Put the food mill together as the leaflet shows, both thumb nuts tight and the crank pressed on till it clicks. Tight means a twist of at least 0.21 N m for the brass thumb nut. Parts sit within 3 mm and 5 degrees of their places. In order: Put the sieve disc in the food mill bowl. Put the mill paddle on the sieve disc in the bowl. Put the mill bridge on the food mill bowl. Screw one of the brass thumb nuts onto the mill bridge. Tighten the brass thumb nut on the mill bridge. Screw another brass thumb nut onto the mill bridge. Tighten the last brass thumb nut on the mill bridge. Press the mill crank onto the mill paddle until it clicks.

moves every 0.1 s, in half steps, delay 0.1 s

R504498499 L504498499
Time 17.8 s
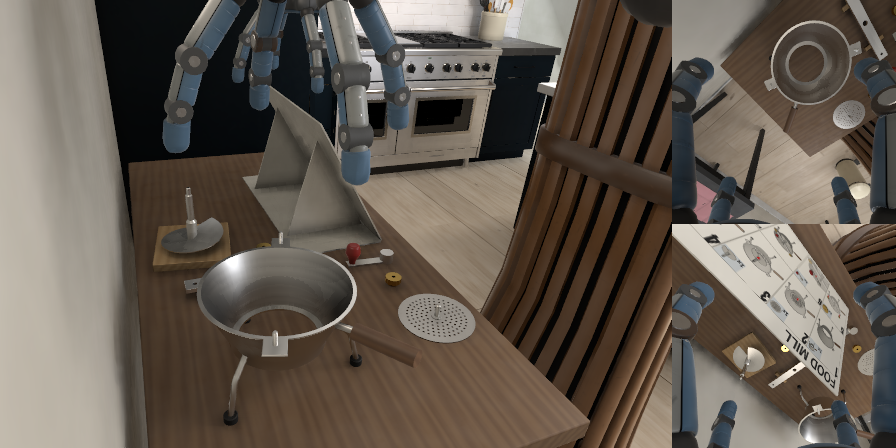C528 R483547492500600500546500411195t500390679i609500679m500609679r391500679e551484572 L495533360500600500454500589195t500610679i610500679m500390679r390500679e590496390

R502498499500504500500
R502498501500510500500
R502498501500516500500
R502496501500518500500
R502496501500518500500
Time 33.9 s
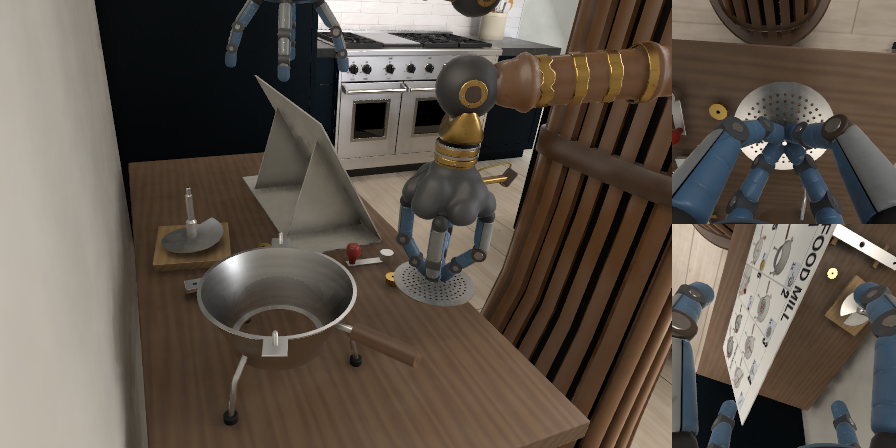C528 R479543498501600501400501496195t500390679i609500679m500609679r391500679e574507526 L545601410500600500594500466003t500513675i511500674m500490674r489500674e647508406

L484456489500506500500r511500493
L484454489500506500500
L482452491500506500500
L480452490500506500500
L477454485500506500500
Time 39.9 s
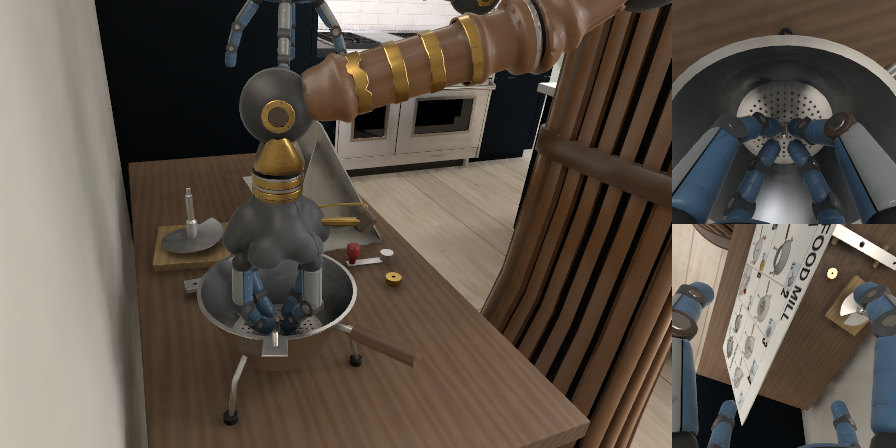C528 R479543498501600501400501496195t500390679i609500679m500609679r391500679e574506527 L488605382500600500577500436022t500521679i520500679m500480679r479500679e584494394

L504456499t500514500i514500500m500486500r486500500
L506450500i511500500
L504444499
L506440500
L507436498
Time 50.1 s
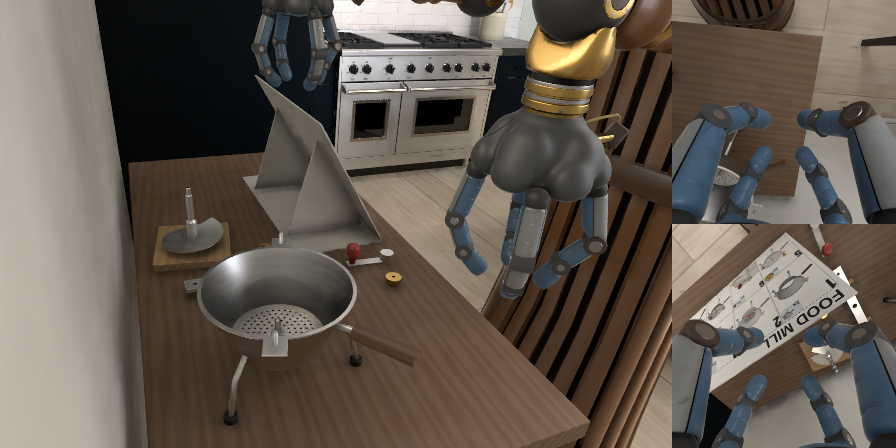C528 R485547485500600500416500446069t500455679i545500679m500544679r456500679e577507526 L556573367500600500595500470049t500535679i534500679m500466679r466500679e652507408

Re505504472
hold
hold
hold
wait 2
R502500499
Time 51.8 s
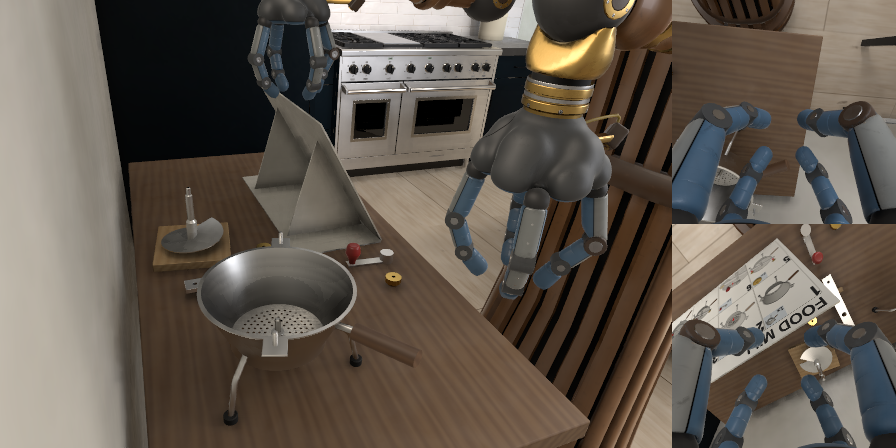C528 R484551477504600498419502441069t500455679i545500679m500544679r456500679e577508514 L556573367500600500595500470049t500535679i534500679m500466679r466500679e652507408

R488502474496492499500
R484500477498492499500
R479500478498492499500
R477498479498492499500
R476496481499492502500
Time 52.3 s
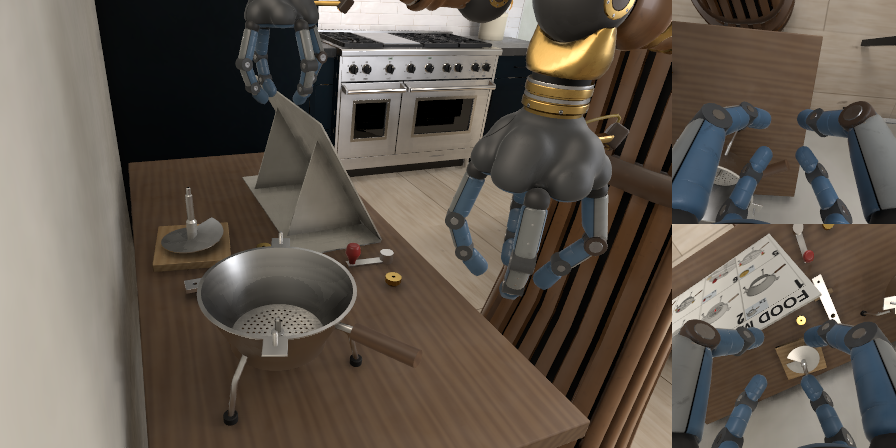C528 R479551470505600496424501435069t500455679i545500679m500544679r456500679e571507506 L556573367500600500595500470049t500535679i534500679m500466679r466500679e652507408

R473492484499492502500e472496480
R470492488499492502500e469496485
R463490492499492504500e462494486
R458488493501492504500e461492483
R464488496503492503500e464492486
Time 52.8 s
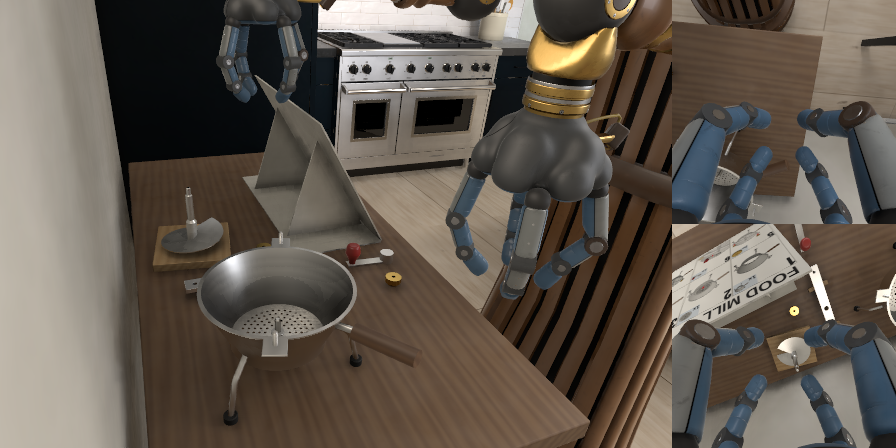C528 R470550467504600496429500430069t500455679i545500679m500544679r456500679e564506501 L556573367500600500595500470049t500535679i534500679m500466679r466500679e652507408

R469490500503492503500e469494492
R470490504501494504500e472494495
R474490505501496504500e474494495
R476488506503496503500e474494497
R478490506503496503500
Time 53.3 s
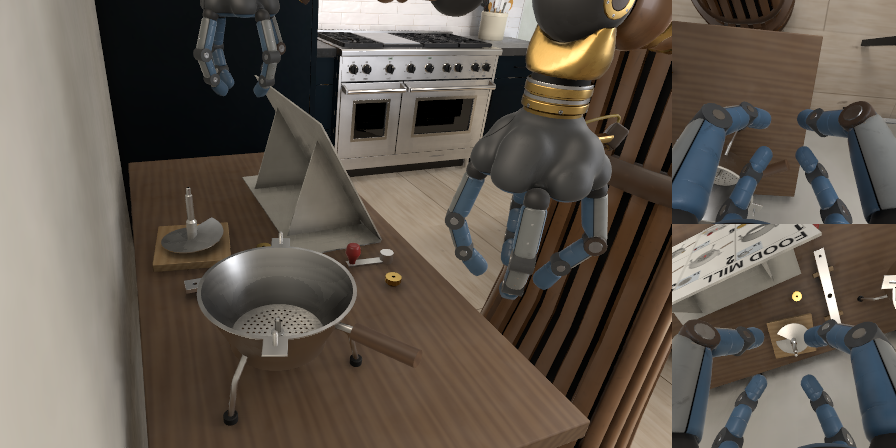C528 R462547467501600499433500426069t500455679i545500679m500544679r456500679e557504500 L556573367500600500595500470049t500535679i534500679m500466679r466500679e652507408

R481492507501496502500
R486494506501496502500
R490494506
R495496503
hold
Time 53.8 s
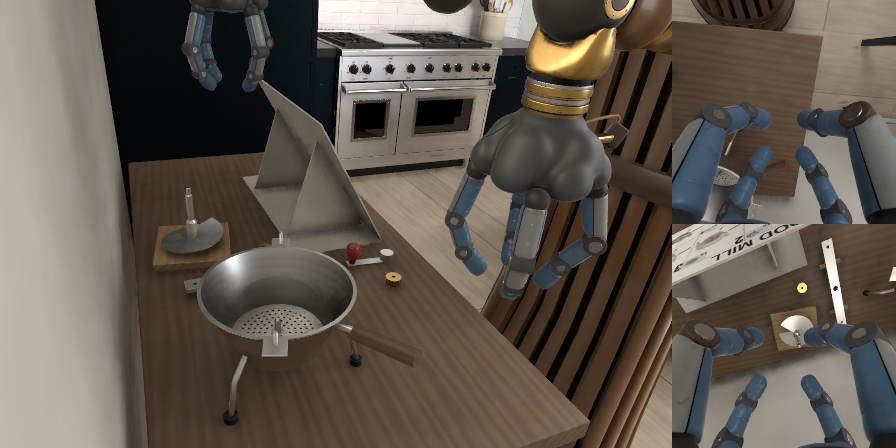C528 R457546469500600500435500424069t500455679i545500679m500544679r456500679e554504499 L556573367500600500595500470049t500535679i534500679m500466679r466500679e652507408

hold
hold
R493508496502498501500t500505500i495500500m500495500r505500500
R482518489502496501500t500510500
R476526483500496500500t500505500i494500500m500494500r505500500e474492497
R470528481499494502500t500505500i494500500m500494500r506500500
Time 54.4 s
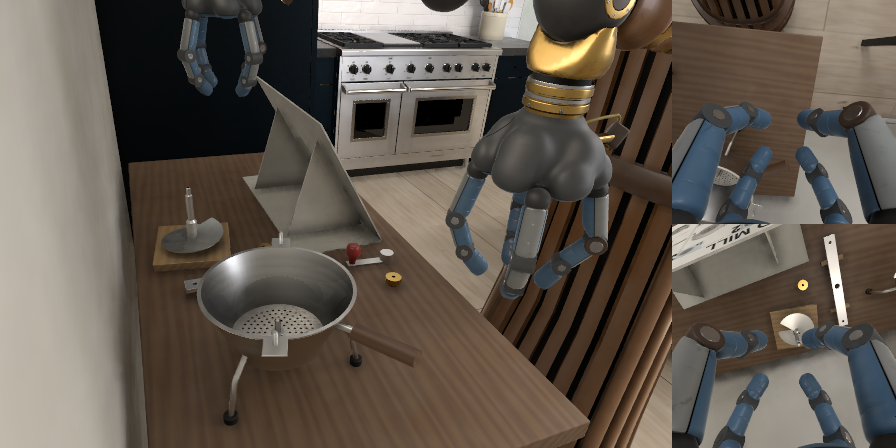C528 R454550466500600501436501423057t500463679i540500679m500540679r460500679e550503498 L556573367500600500595500470049t500535679i534500679m500466679r466500679e652507408

R465534482499494502500t500501500i499500500m500499500r501500500
R463536477499494502500t500506498i493500497m500493497r507500497
R465538478500494500500t500501500i498500500m500498500r503500500
R466540480499494502500t500503499i495500498m500495498r505500498
R470546481498492501500t500505498i491500497m500491497r509500497
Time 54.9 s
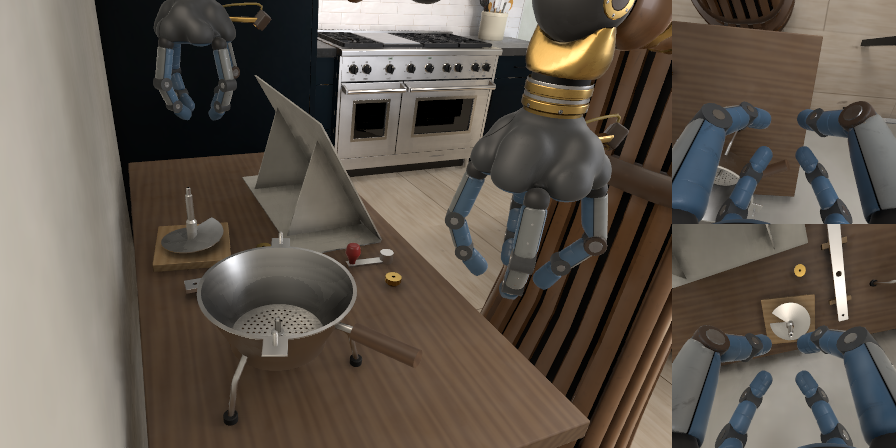C528 R443561460500600501441501419048t500466678i534500678m500534678r466500678e542499495 L556573367500600500595500470049t500535679i534500679m500466679r466500679e652507408

R476550483498492501500t500499501i501500501m500501501r499500501
R483552485499494502500
R491552489499494502500
R495550495499494502500
R497546497499494504500
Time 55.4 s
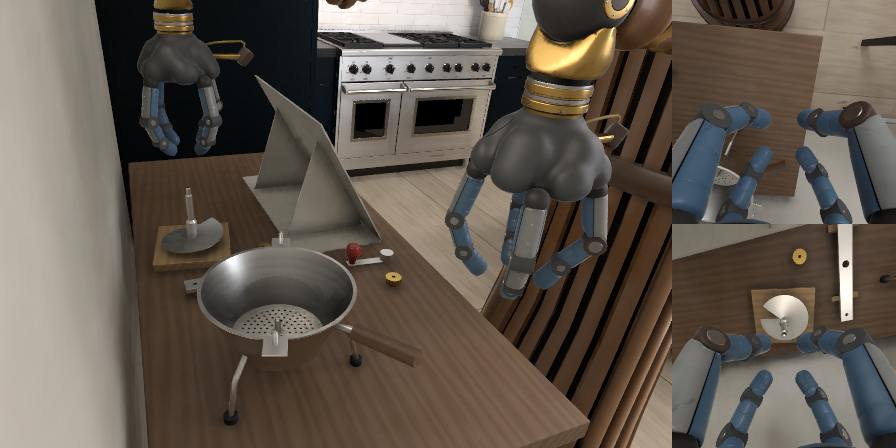C528 R439575457501600501447501415049t500466679i535500679m500535679r466500679e536496492 L556573367500600500595500470049t500535679i534500679m500466679r466500679e652507408

R498540499
R498532499499496502500
R500518500
hold
hold
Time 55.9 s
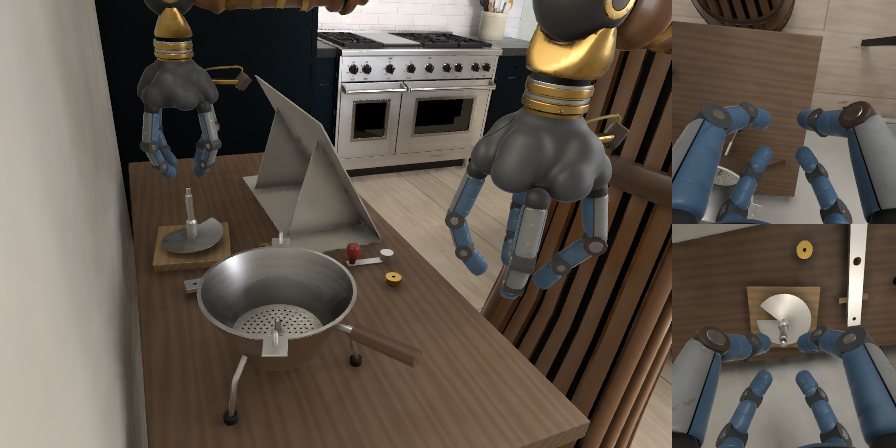C528 R438583456500600501449500414049t500466679i535500679m500535679r465500679e535496492 L556573367500600500595500470049t500535679i534500679m500466679r466500679e652507408

hold
R504510501t500503500i497500500m500497500r503500500
R501522502t500505500i495500500m500495500r505500500
R502530501t500505500i495500500m500495500r505500500
R502536499t500505500i495500500m500495500r505500500
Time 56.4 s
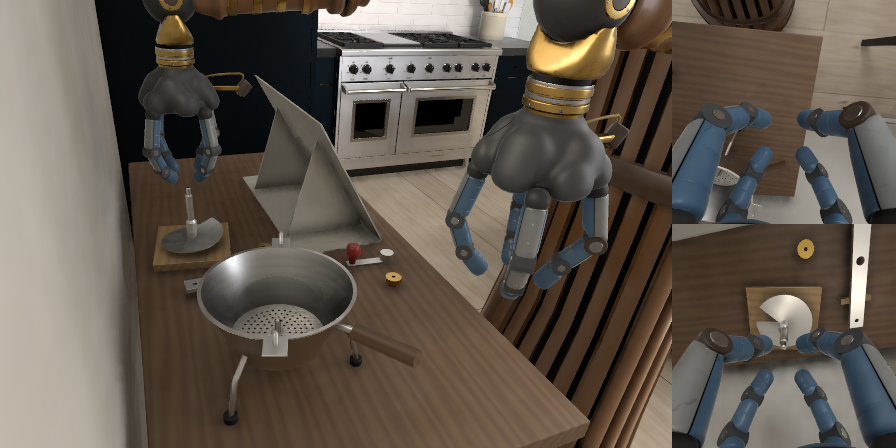C528 R438587456500600501449500414041t500470679i531500679m500531679r469500679e534495492 L556573367500600500595500470049t500535679i534500679m500466679r466500679e652507408

R501540498t500501500i499500500m500499500r501500500
R500538500t500505498i492500497m500492497r508500497
R502540501t500502500i497500500m500497500r503500500
R502540499t500504499i495500498m500495498r505500498
R503536497t500507497i490500496m500490496r510500496
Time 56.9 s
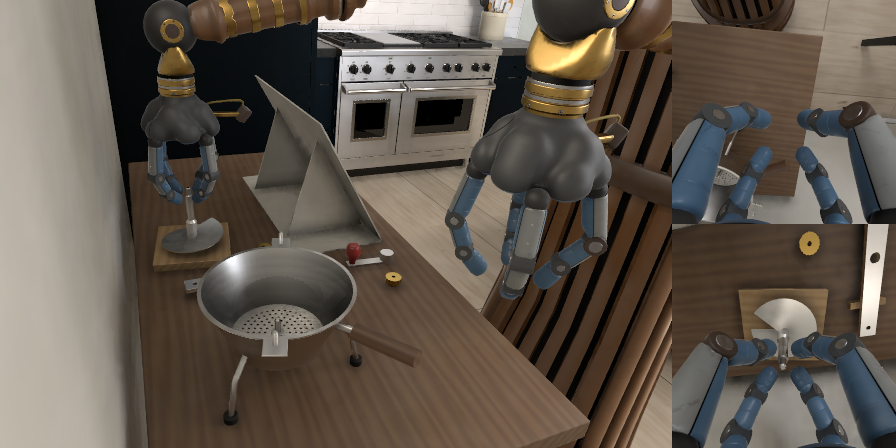C528 R437599456500600501449501414030t500475678i525500678m500525678r475500678e530493490 L556573367500600500595500470049t500535679i534500679m500466679r466500679e652507408

R504532499t500499501i501500501m500501501r499500501
R506530500
R502524499t500496502
R502512501
hold
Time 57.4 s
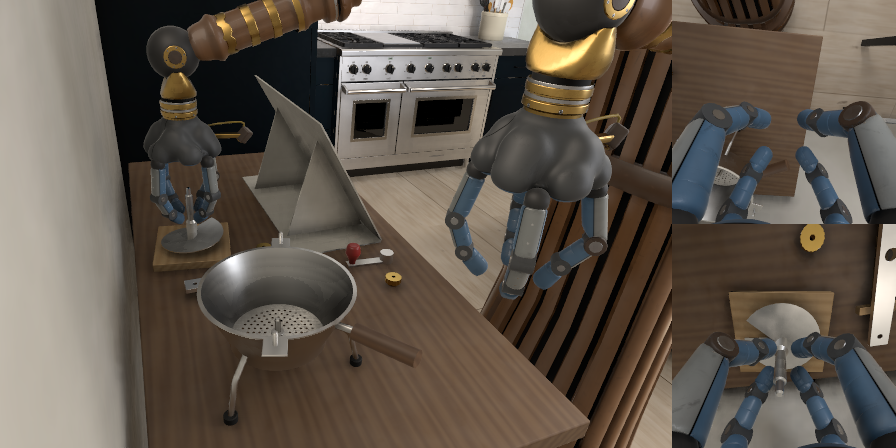C528 R438606455500600501449500414031t500474679i525500679m500525679r475500679e526490489 L556573367500600500595500470049t500535679i534500679m500466679r466500679e652507408

hold
Rt500503500i497500500m500497500r503500500
R502498501t500505500i495500500m500495500r505500500
Rt500505500i495500500m500495500r505500500
Rt500505500i494500500m500495500r505500500
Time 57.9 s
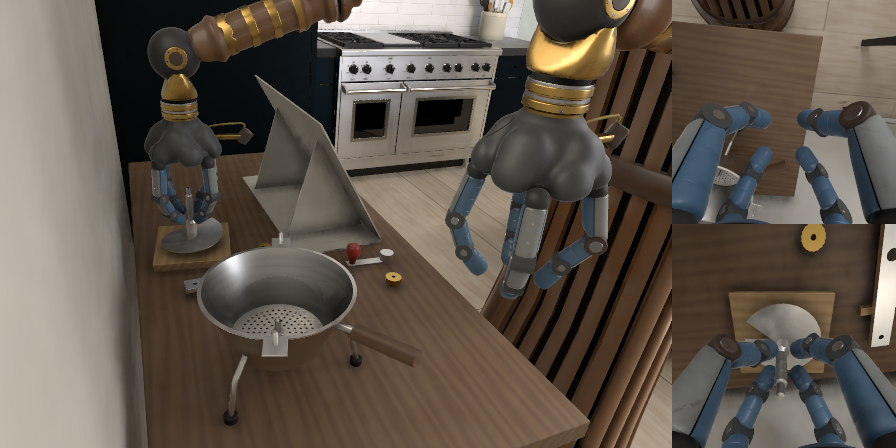C528 R437607456500600500449500414023t500479679i522500679m500522679r478500679e526491489 L556573367500600500595500470049t500535679i534500679m500466679r466500679e652507408

Rt500505500i494500500m500494500r506500500
Rt500505500i494500500m500494500r506500500
Rt500503500i494500500m500494500r506500500
Rt500499499i494500499m500494499r506500499
Ri494500499m500494499r502500499
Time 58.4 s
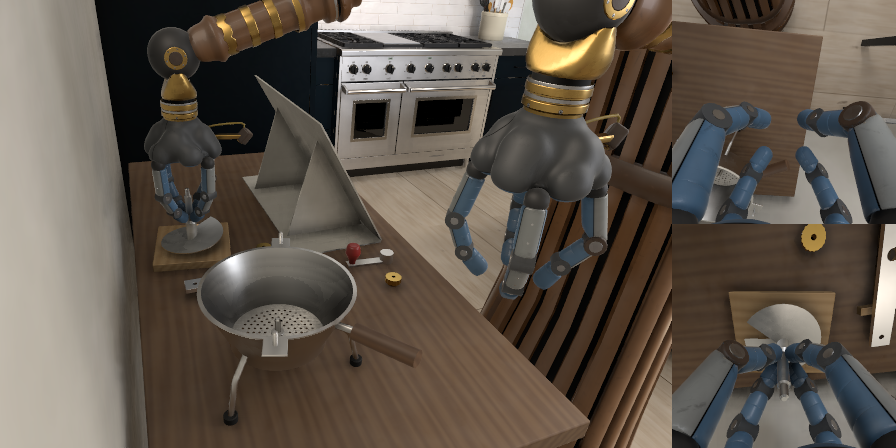C528 R438606456500600500449500414011t500483679i515500680m500514679r485500680e527491489 L556573367500600500595500470049t500535679i534500679m500466679r466500679e652507408

Ri499500499m500494500r501500499
Rt500509496i487500492m500489493r513500492
Rt500518491i476500484m500478484r525500484
Rt500524486i468500477m500471477r533500477
Rt500522487
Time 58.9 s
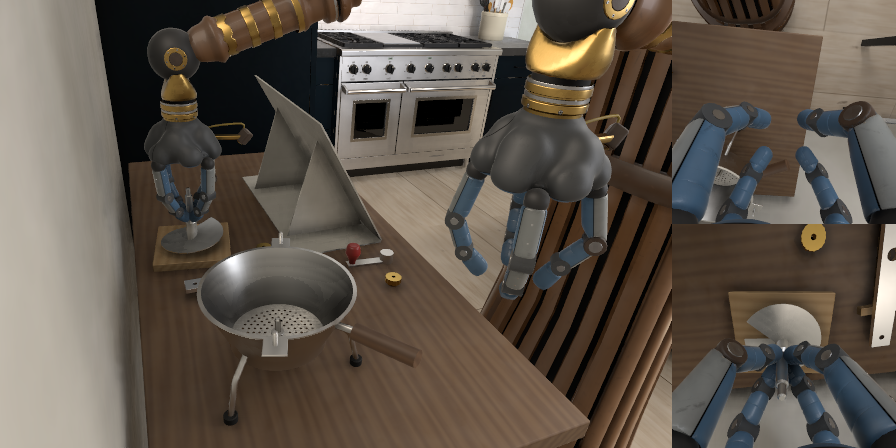C528 R438607456500600501449500414006t500485678i512501678m500511678r487501678e526491489 L555573367500600500595500470049t500535679i534500679m500466679r466500679e652507408

hold
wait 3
R502494499
hold
hold
R502496501t500521486i470498478r531497478
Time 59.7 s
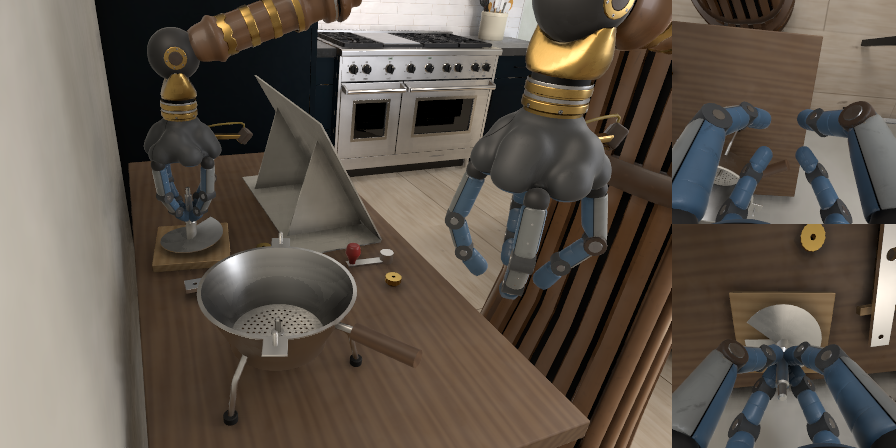C528 R438606455500600501449500414006t500485678i512501678m500511678r487501678e527491489 L556573367500600500595500470049t500535679i534500679m500466679r466500679e652507408

hold
R502494501
R502484501
R503474503
R503466503
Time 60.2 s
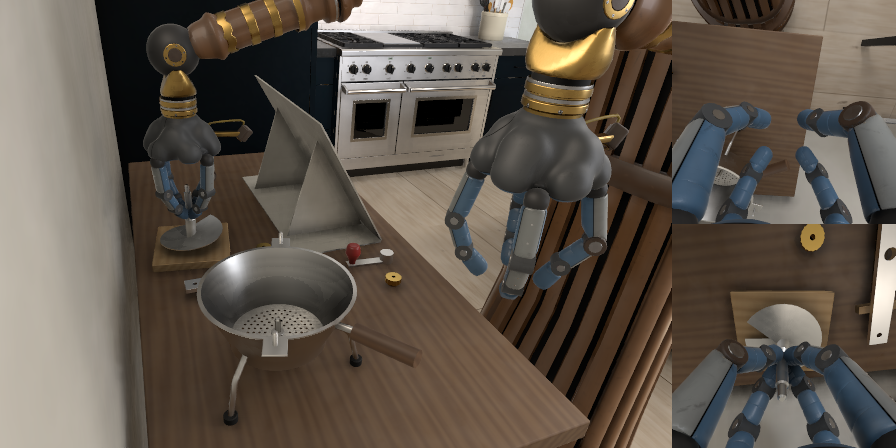C528 R438604456500600500449500414006t500485678i512501678m500511678r487501678e528492490 L555573367500600500595500470049t500535679i534500679m500466679r466500679e652507408

R501462504i470497479r531497479
R501462502
R502462499
R504460493
R506460491
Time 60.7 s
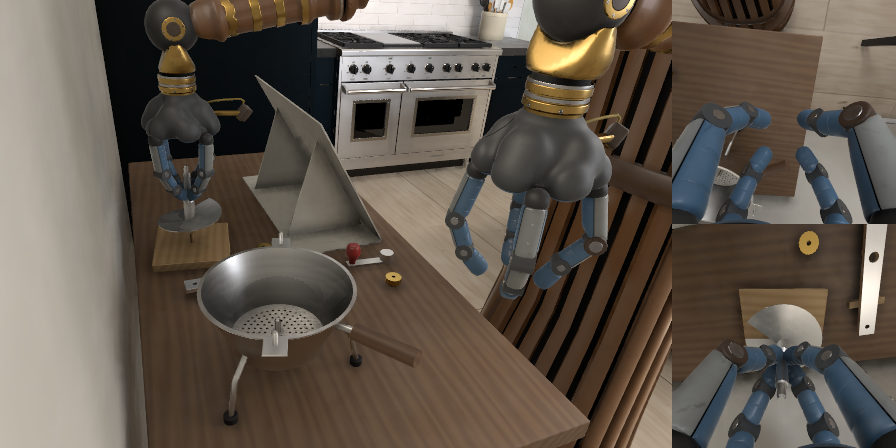C528 R437594455499600500449500414006t500485678i512501678m500511678r487501679e533494491 L556573367500600500595500470049t500535679i534500679m500466679r466500679e652507408

R509460490
R512458487
R515458481
R519460476
R522460471501502498500
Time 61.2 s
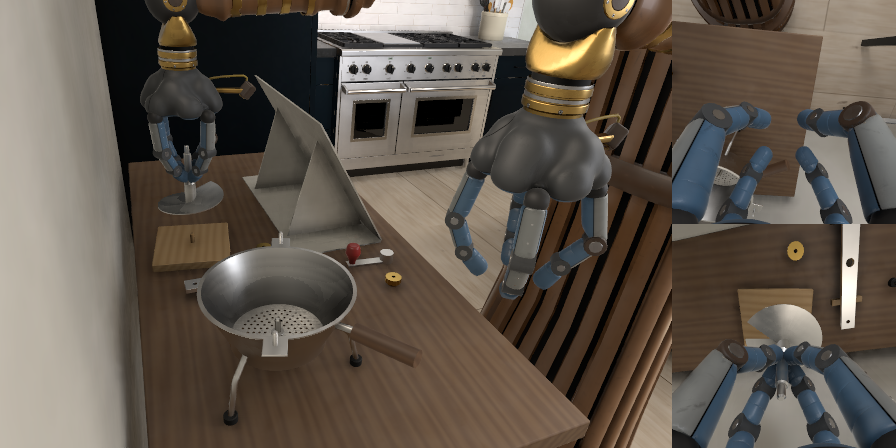C528 R441583451499600500449500414006t500485678i512501678m500511678r487501679e537497491 L556573367500600500595500470049t500535679i534500679m500466679r466500679e652507408

R525458468
R525458468500502500500
R525458468500502500500
R528460466501504498500
R528460466t500522486i471496480r531496479
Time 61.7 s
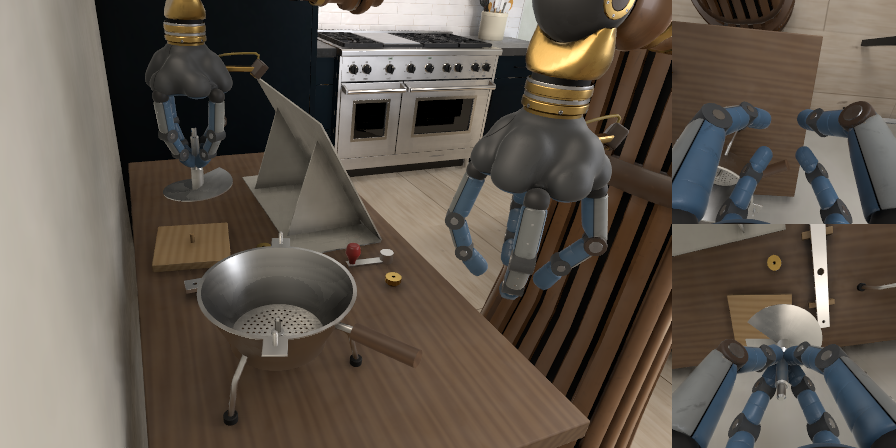C528 R447572442499600501447500415006t500485678i512501678m500511678r487501679e541498489 L556573367500600500595500470049t500535679i534500679m500466679r466500679e652507408

R529464462500502500500
R529468460500502500500
R533474455498502499500
R535478454499504498500
R538486452
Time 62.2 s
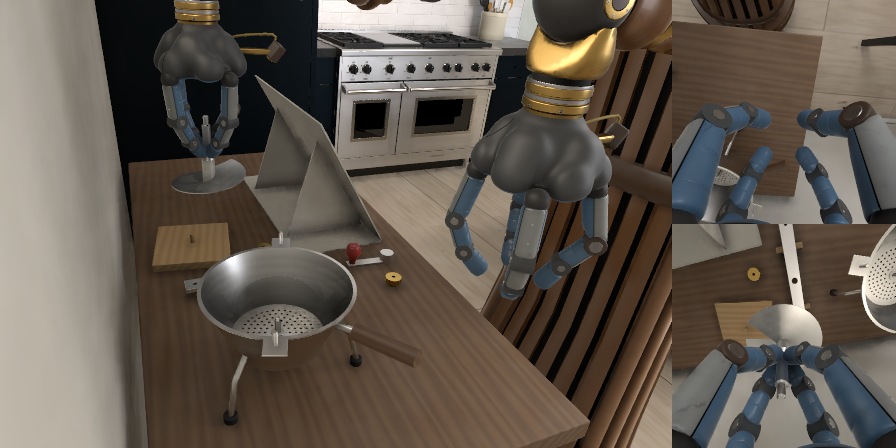C528 R456565430500600500444500417006t500485678i512501678m500511678r487501679e544499487 L556573367500600500595500470049t500535679i534500679m500466679r466500679e652507408

R536492452500502500500
R536496452500504500500
R534494451
R533496449500502500500t500523485m500472479
R533496449500502500500
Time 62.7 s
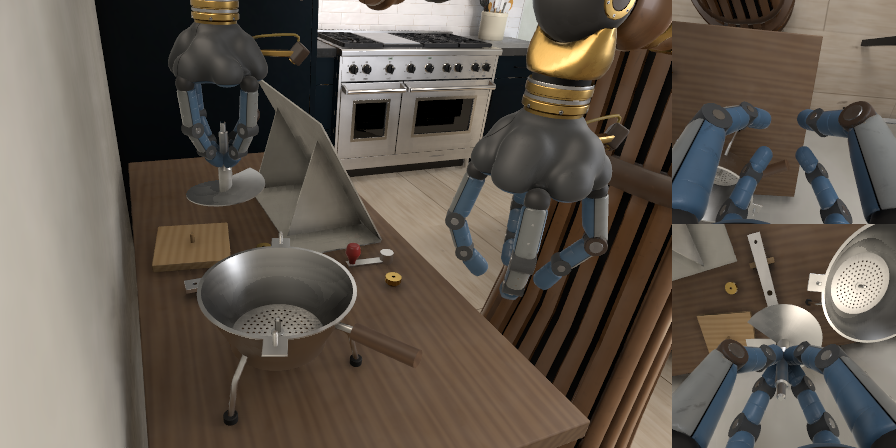C528 R465564417500600501442501418006t500485678i512501678m500511678r487501679e546498483 L556573367500600500595500470049t500535679i534500679m500466679r466500679e652507408

R533494449498504499500
R535492449
R535494449498502499500
R536494450500502500500
R534496451500504500500
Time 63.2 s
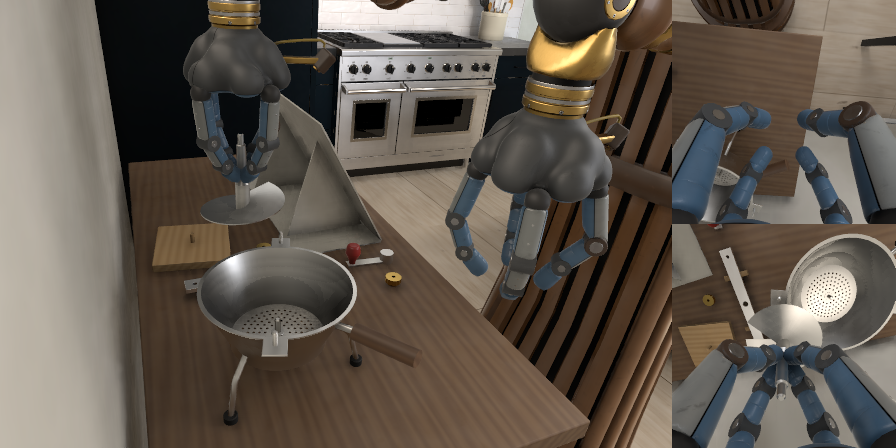C528 R474563402500600501440500420006t500485678i512501679m500511678r487501679e547497478 L556573367500600500595500470049t500535679i534500679m500466679r466500679e652507408

R532496453
R532494453498502499500
R531492455498502499500
R530496458500502500500
R525500461500502500500
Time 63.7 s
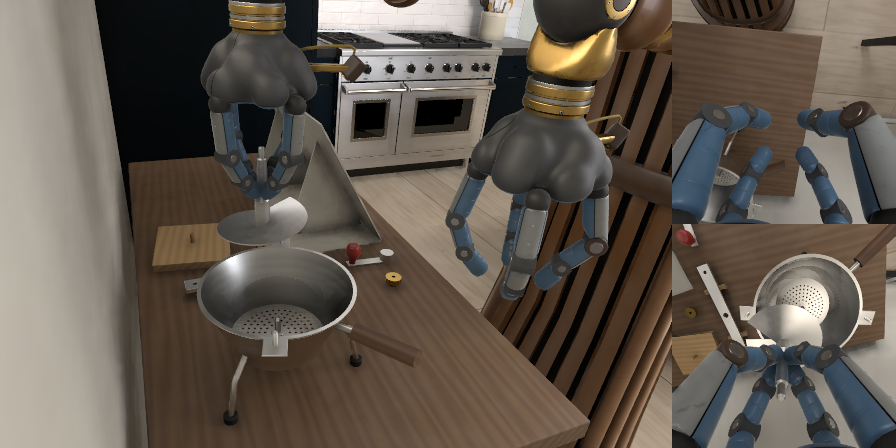C528 R483562389500600501438501422006t500485678i512501679m500511678r487501679e548495472 L556573367500600500595500470049t500535679i534500679m500466679r466500679e652507408

R522504466498502499500
R519510474498502499500
R515518481
R509524488500502500500
R506528493t501524484m500473480r531495478
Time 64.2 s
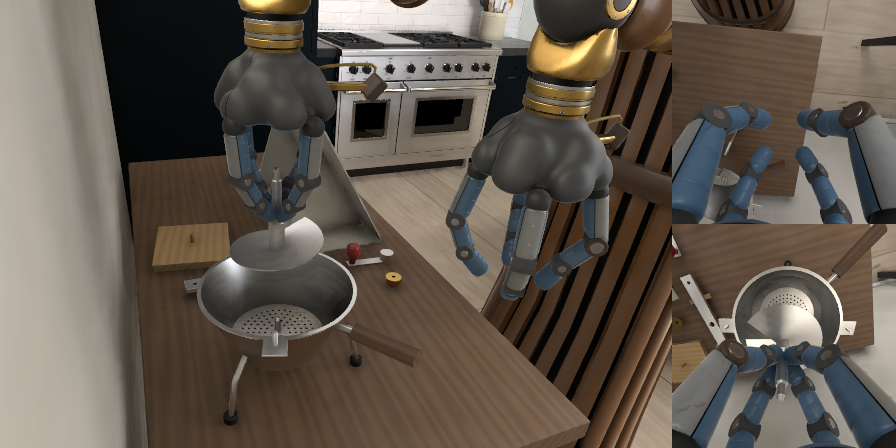C528 R487567382500600501436501423006t500485678i512501679m500511678r487501679e547493467 L556573367500600500595500470049t500535679i534500679m500466679r466500679e652507408

R507532498
R505532504
R502530507
R501526504498500501500
R501524502
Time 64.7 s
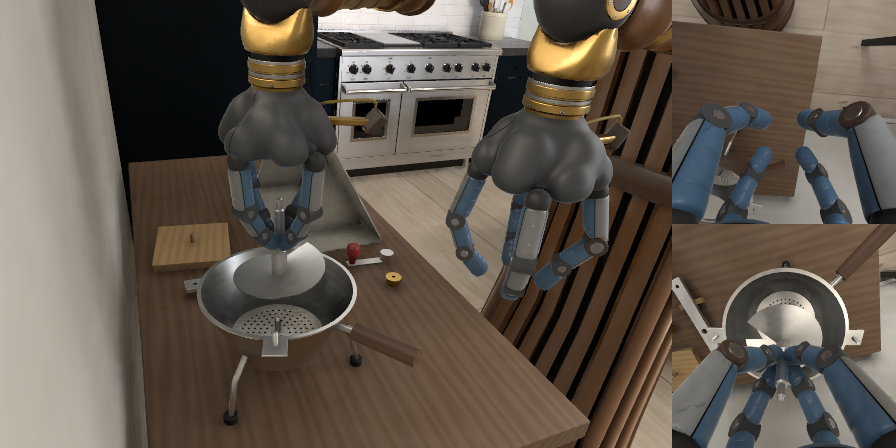C528 R488576381500600501436501423006t500485678i512501679m500511678r487501679e547493467 L556573367500600500595500470049t500535679i534500679m500466679r466500679e652507408

R501512502
R501502502t501524484i472496481
hold
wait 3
R501498504
hold
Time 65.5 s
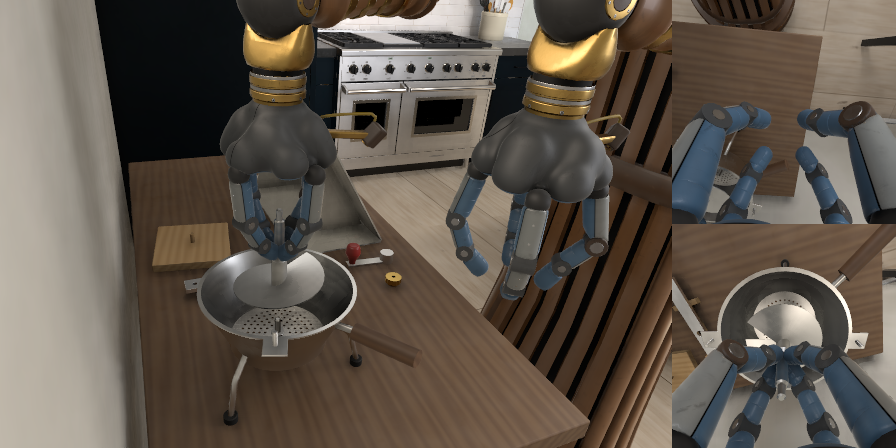C528 R488578381500600500436500423006t500485678i512501679m500511678r487501679e548493467 L556573367500600500595500470049t500535679i534500679m500466679r466500679e652507408

hold
hold
R501502502t501524483m499474481
R501510502
R499516502
R499520502
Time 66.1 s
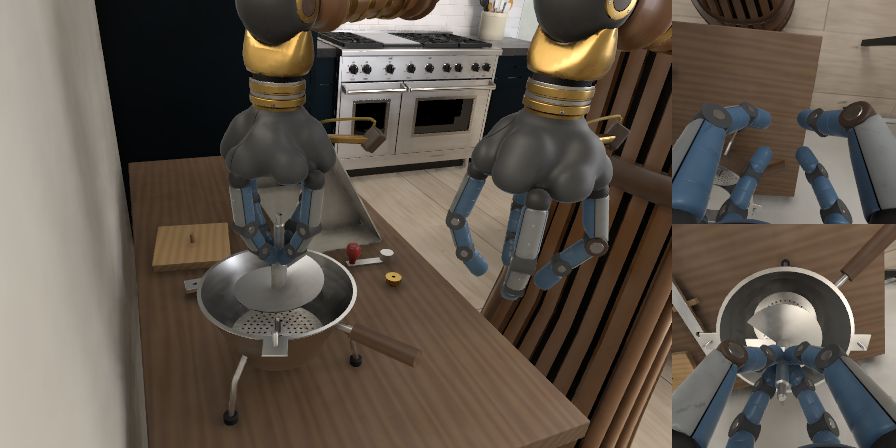C528 R488581381500600500436500423006t500485678i512501679m500511678r487501679e547493466 L556573367500600500595500470049t500535679i534500679m500466679r466500679e652507408

R501520502
R501520502
R500518500
R502516501
R502514501
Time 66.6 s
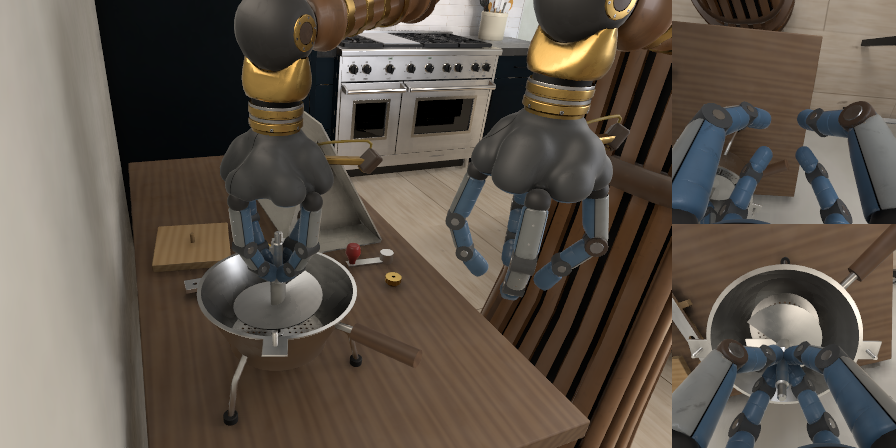C528 R487587381500600501436500423006t500485678i512501679m500511678r487501679e546492465 L556573367500600500595500470049t500535679i534500679m500466679r466500679e652507408

R499512502
R499506502
hold
hold
R503498503
hold
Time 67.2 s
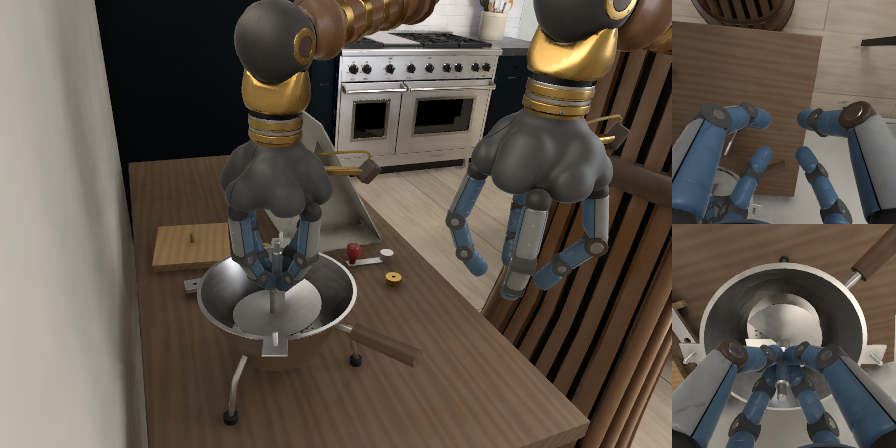C528 R487589381500600500436500423006t500485678i512501679m500511678r487501679e546491464 L556573367500600500595500470049t500535679i534500679m500466679r466500679e652507408

R503500503t501525483i472495481r530494478
R502502501
R502502501
R502502501
R501504502
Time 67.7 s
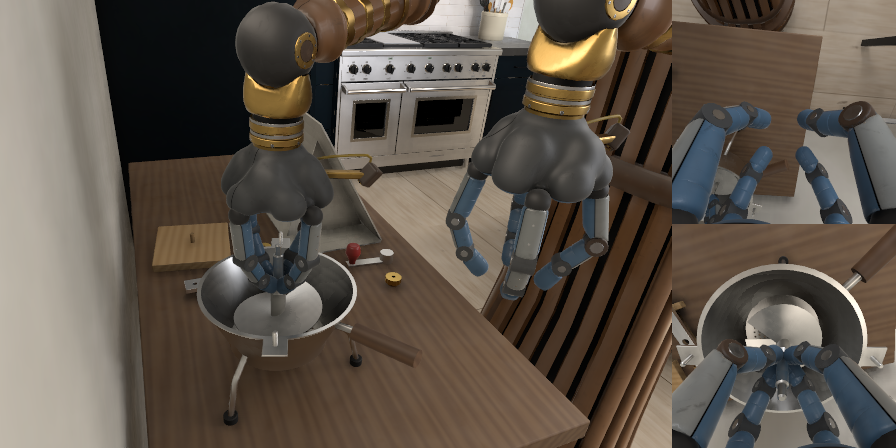C528 R488591380500600500436500423006t500485678i512501679m500511678r487501679e545491464 L556573367500600500595500470049t500535679i534500679m500466679r466500679e652507408

hold
R501500504
R501502504
R501504504
R501504504
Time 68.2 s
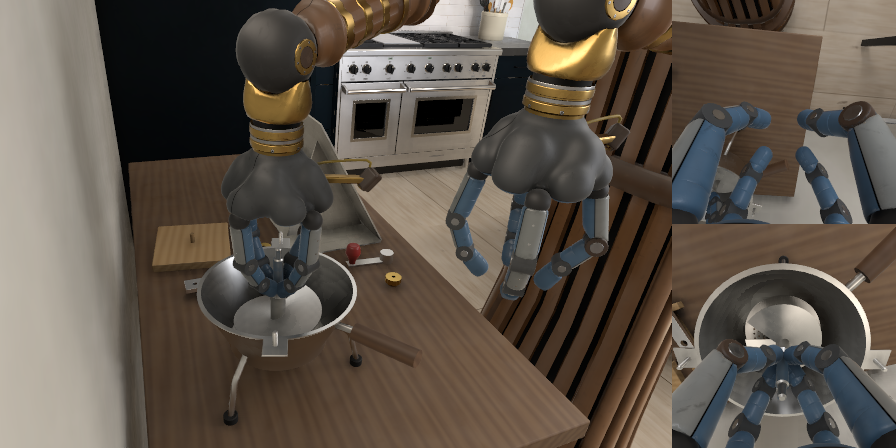C528 R487592381500600500436500423006t500485678i512501679m500511678r487501679e545490463 L556573367500600500595500470049t500535679i534500679m500466679r466500679e652507408

hold
hold
hold
R499498504t501525483i473495482m499474482r530494479
R499502504t501525483
R501504502t501525483
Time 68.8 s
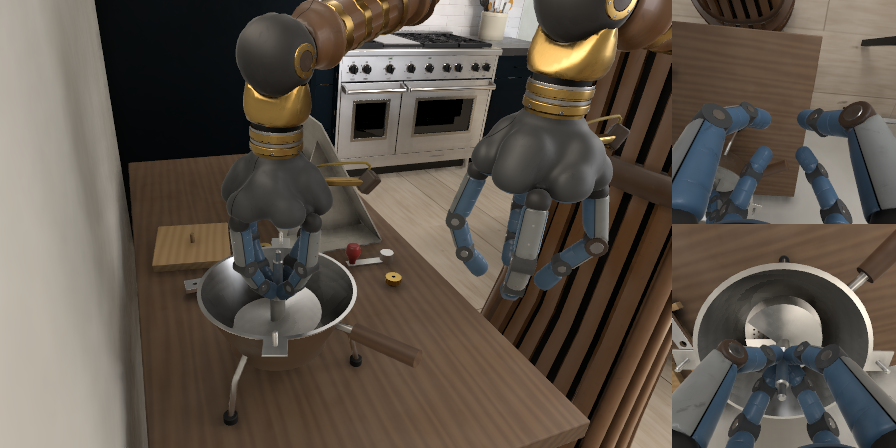C528 R487593381500600500436500423006t500485678i512501679m500511678r487501679e545490463 L556573367500600500595500470049t500535679i534500679m500466679r466500679e652507408

R501504502t501525483
R501504502t501525483
R501504502t501525482m499475482
R502504501t501525482
R502504501t501525482
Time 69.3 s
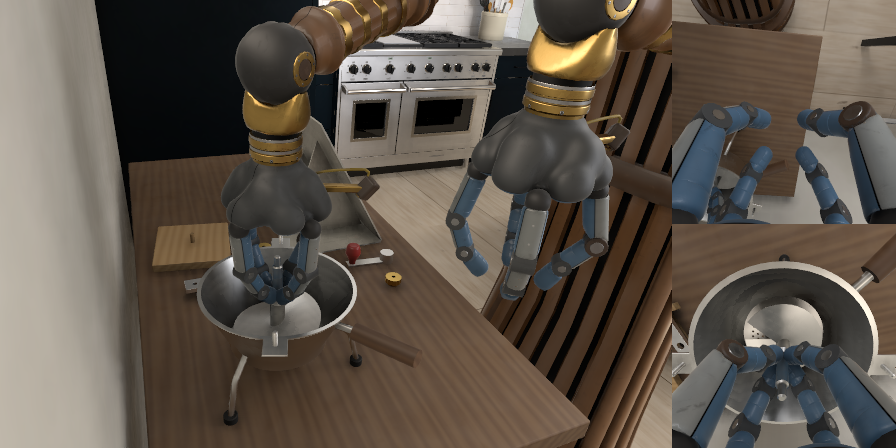C528 R487595381500600500436500423006t500485678i512501679m500511678r487501679e544489462 L556573367500600500595500470049t500535679i534500679m500466679r466500679e652507408

R501504502t501525483
R501502502t501525483
R501500502t501525482
Rt501525482
Rt501525482r530493479
Rt501525482
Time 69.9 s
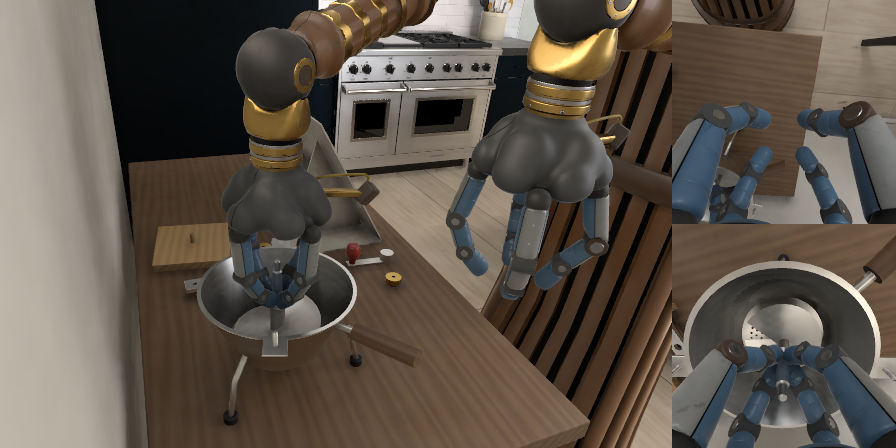C528 R487596380500600500436500423006t500485678i512501679m500511678r487501679e544489461 L556573367500600500595500470049t500535679i534500679m500466679r466500679e652507408

Rt501520487i479496487m499481487r523496485
Rt500507496i493499496m500493496r508498495
Rt500499500i501500500m500501500r499500500
Rt500499500i501500500m500501500r499500500
Rt500499500i502500500m500502500r499500500
Rt500498499i502500499r499500499
Rt500494499i507500499m500507499r493500499
Rt500487500i513499500m500514500r486499499
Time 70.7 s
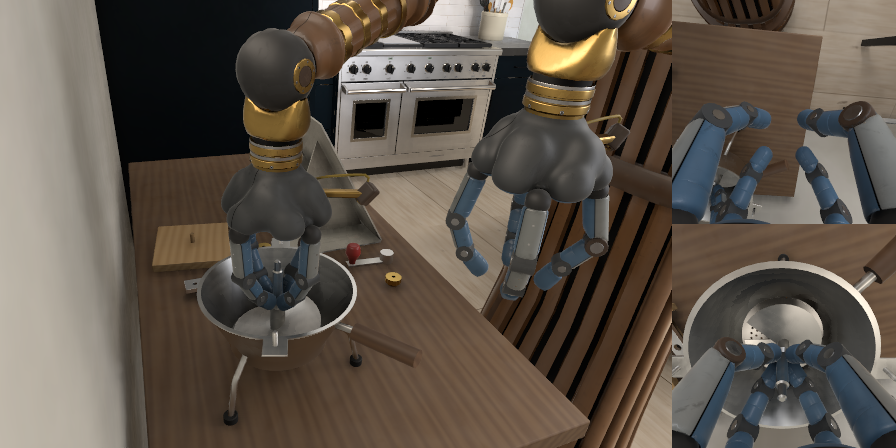C528 R487596380500600500436500423013t500481678i515501678m500514678r484501679e544489461 L556573367500600500595500470049t500535679i534500679m500466679r466500679e652507408

Rt500491501r488499500
Rt500497501i507499501r493499501
R501496502t500499501i505500501m500506501r496500501
R501482502t500493500i509500500m500509500r492500500
R499468502t500487500i514500500m500514500r487500500
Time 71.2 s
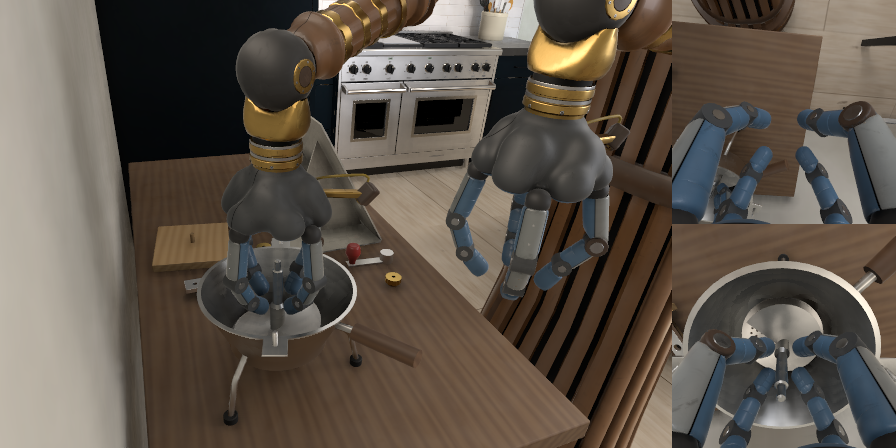C528 R487596380500600500436500423037t500471679i529500679m500528679r471500679e544489462 L556573367500600500595500470049t500535679i534500679m500466679r466500679e652507408

R499458502t500484500i517500500m500517500r483500500
R501452502t500488500
R503450503
R503450505m500503500
R501454502
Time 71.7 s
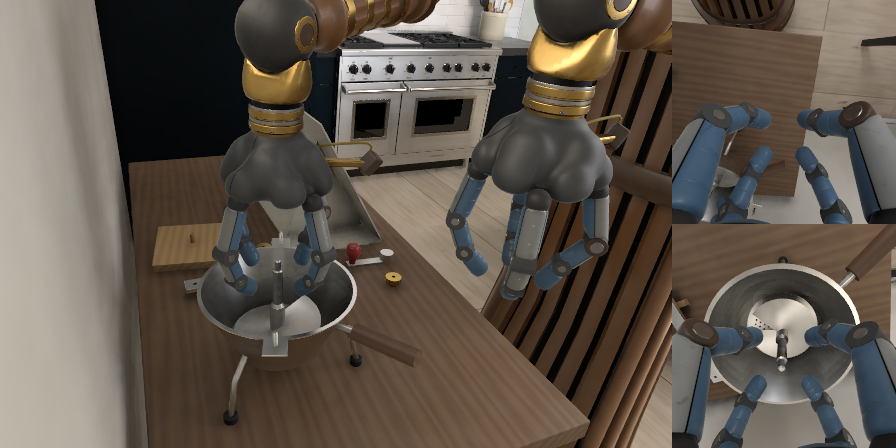C528 R487584380500600500436500423073t500453679i546500679m500546679r454500678e547492466 L556573367500600500595500470049t500535679i534500679m500466679r466500679e652507408

R499464502
R499480502
hold
hold
R502496509500492500500
